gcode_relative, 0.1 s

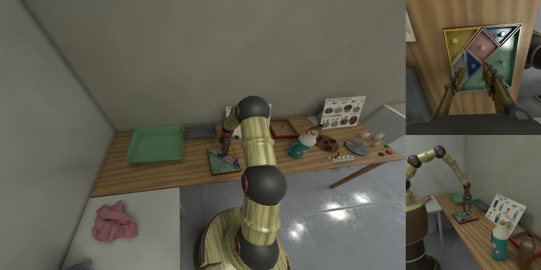R 616 -133 877, 0 0 -100, -99 11 0, 50. Base. Camera 56 171 1779, 64 -15 -75, -23 -97 0

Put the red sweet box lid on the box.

G91 G1 X0.4 Y1.8 Z0.0
M100 (base) -0.6 -3.3 0.0
